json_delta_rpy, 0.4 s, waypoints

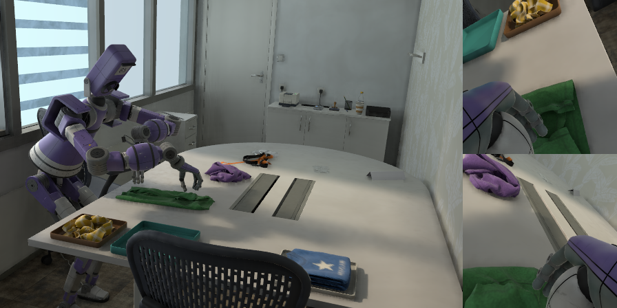R 631 -73 79, 6 7 -100, 64 76 9, 31, tips 15 24 124, 21 70 125, 4 70 125, -12 70 122. L 346 -49 71, -8 19 -98, -40 89 21, 31, tips 15 -24 124, 21 -69 125, 4 -70 125, -13 -70 122. Base. Camera 1368 -1953 782, -27 93 -26, 95 29 6

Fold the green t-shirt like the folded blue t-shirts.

{"right": {"position": {"x": -22.2, "y": -2.0, "z": 8.9}, "rotation": {"roll": -1.2, "pitch": 0.9, "yaw": -0.5}, "grip": 0.23, "thumb": {"thumb_x": 0.0, "thumb_y": 8.0, "thumb_z": -2.0}, "index": {"index_x": -1.0, "index_y": -4.0, "index_z": -1.0}, "middle": {"middle_x": 0.0, "middle_y": -2.0, "middle_z": -1.0}, "ring": {"ring_x": 0.0, "ring_y": -0.7, "ring_z": 0.0}}, "left": {"position": {"x": 0.5, "y": 19.1, "z": 4.1}, "rotation": {"roll": 0.3, "pitch": 0.4, "yaw": 2.0}, "grip": 0.31, "thumb": {"thumb_x": 0.0, "thumb_y": -1.0, "thumb_z": 0.0}, "index": {"index_x": 0.0, "index_y": 1.0, "index_z": 0.0}, "middle": {"middle_x": 0.0, "middle_y": 1.0, "middle_z": 0.0}, "ring": {"ring_x": 0.6, "ring_y": 0.1, "ring_z": -0.1}}, "base": {"forward": 0.0, "left": -0.2, "turn_left": 0.0}}
